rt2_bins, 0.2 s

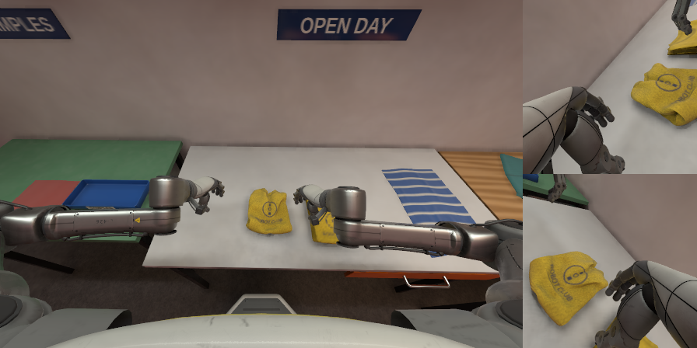R 456 -158 969, 0 0 -100, 92 39 0, 58, tips 13 13 134, 25 88 135, 6 88 135, -11 89 131. L 481 179 982, 1 0 -100, -91 41 -1, 58, tips 13 -14 134, 25 -88 135, 7 -88 135, -11 -88 131. Base. Head 0 50. Camera 132 0 1561, 64 0 -77, 0 -100 0

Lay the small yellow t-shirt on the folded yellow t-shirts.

0 130 122 125 128 128 132 111 128 128 128 128 128 128 128 128 128 128 128 128 124 119 119 128 129 126 112 128 128 128 128 128 128 128 128 128 128 128 128 128 128 128 128 128
